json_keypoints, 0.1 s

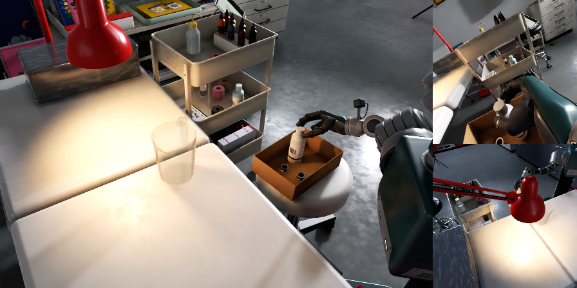R 234 -467 636, 84 29 -46, 32 -95 -1, 34, tips 16 22 125, 25 72 126, 8 71 125, -10 42 57, -22 41 52. Camera 366 511 1387, 12 -75 -65, -99 -17 1
{"arm": {"points": [133.1, -501.9, 690.6, 225.2, -441.4, 635.9, 242.7, -492.6, 635.5], "thumb": [15.5, 21.9, 124.5], "index": [24.7, 71.5, 125.5], "middle": [7.5, 70.6, 125.2], "ring": [-10.2, 41.9, 57.4], "little": [-22.1, 40.9, 52.3]}}

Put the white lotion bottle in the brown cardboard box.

{"arm": {"points": [133.1, -501.9, 690.4, 222.1, -432.6, 635.7, 245.6, -501.3, 635.1], "thumb": [15.2, 13.4, 124.3], "index": [24.2, 80.8, 125.5], "middle": [6.9, 79.9, 125.0], "ring": [-10.3, 40.6, 62.2], "little": [-21.0, 39.3, 57.4]}}
